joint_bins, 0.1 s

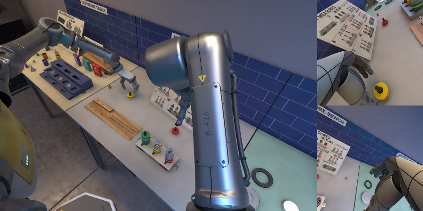R joints 76 63 -35 105 -110 100 -129, 600 -205 500, 0 0 -100, 100 0 0, 104, tips 9 -10 133, 25 112 135, 7 113 135, -11 113 131. L joints 62 72 -93 80 134 -26 -57, 637 459 69, 0 0 -100, -70 71 0, 60, tips 12 -13 134, 26 -89 135, 7 -89 135, -11 -43 71. Torso joints 872. Base. Camera 331 -461 892, 35 60 -72, 87 -50 1

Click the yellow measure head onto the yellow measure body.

128 128 128 128 128 128 128 255 128 128 128 128 128 128 128 128 128 128 128 128 126 127 129 127 128 128 127 146 128 128 128 128 128 128 128 128 128 128 128 128 128 128 128 128
